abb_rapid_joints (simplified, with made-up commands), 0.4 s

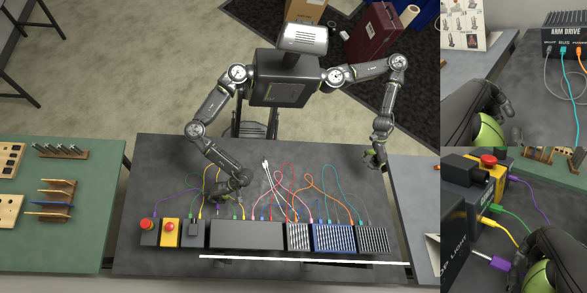R joints 71 37 -85 90 39 -105 153, 562 -284 52, 38 -2 -92, -9 -100 -2, 0, tips 17 38 107, 19 53 108, 7 45 63, -10 43 56, -22 41 51. L joints 74 110 -90 127 54 -41 83, 367 452 116, 24 -30 -92, -78 -63 0, 5, tips 18 -32 107, 18 -61 108, 7 -44 74, -10 -40 66, -22 -39 60. Torso joints 408. Base. Camera 790 -334 1258, -40 5 -92, -1 100 6
T_ROB_R: MoveAbsJ [71.5,37.4,-84.7,90.2,39.0,-105.1,153.1], v10, fine, tool0;
T_ROB_R: g_MoveTo 0.0;
T_ROB_R: Set_thumb [16.6,38.0,106.7];
T_ROB_R: Set_index [19.1,52.9,108.4];
T_ROB_R: Set_middle [6.8,44.7,62.9];
T_ROB_R: Set_ring [-10.0,43.2,56.1];
T_ROB_R: Set_little [-21.6,41.5,51.3];
T_ROB_L: MoveAbsJ [74.2,109.8,-90.1,127.5,53.6,-40.9,82.5], v10, fine, tool0;
T_ROB_L: g_MoveTo 5.4;
T_ROB_L: Set_thumb [18.0,-32.0,106.8];
T_ROB_L: Set_index [18.2,-61.0,107.7];
T_ROB_L: Set_middle [6.5,-43.8,73.7];
T_ROB_L: Set_ring [-10.0,-40.1,65.7];
T_ROB_L: Set_little [-21.5,-38.9,59.6];
Set_torso [407.7];
Set_base [0.0,0.0,0.0];

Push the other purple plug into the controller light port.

T_ROB_R: MoveAbsJ [73.5,34.7,-85.7,84.1,43.7,-106.0,148.5], v80, fine, tool0;
T_ROB_R: Set_thumb [18.3,43.2,104.3];
T_ROB_R: Set_index [19.8,48.3,105.8];
T_ROB_R: Set_middle [6.8,44.8,62.8];
T_ROB_R: Set_ring [-10.0,43.2,57.1];
T_ROB_R: Set_little [-21.2,41.3,51.5];
T_ROB_L: MoveAbsJ [74.2,109.8,-90.0,127.5,53.8,-40.9,82.4], v10, fine, tool0;
T_ROB_L: g_MoveTo 5.3;
T_ROB_L: Set_thumb [17.9,-32.1,106.8];
T_ROB_L: Set_index [18.1,-60.8,107.6];
T_ROB_L: Set_middle [6.5,-44.3,73.1];
T_ROB_L: Set_ring [-10.0,-40.0,65.7];
T_ROB_L: Set_little [-21.0,-39.0,59.0];
Set_base [0.2,0.0,0.0];
